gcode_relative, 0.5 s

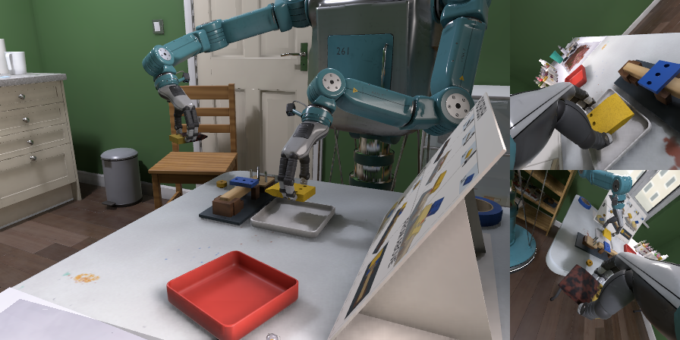R 504 -313 852, 0 0 -100, 17 98 -1, 51, tips 16 13 125, 21 78 125, 4 78 125. L 545 101 803, 0 0 -100, -98 -18 0, 51, tips 15 -13 124, 21 -79 126, 4 -80 125. Base. Camera 1188 586 1098, -70 -65 -30, -68 73 -2

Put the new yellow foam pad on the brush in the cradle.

T1 G91 G1 X0.0 Y0.0 Z0.0 A0.0 B0.0 C0.0 S35.6
T2 G91 G1 X-9.5 Y-12.9 Z29.7 A0.2 B0.0 C-12.2 S36.1
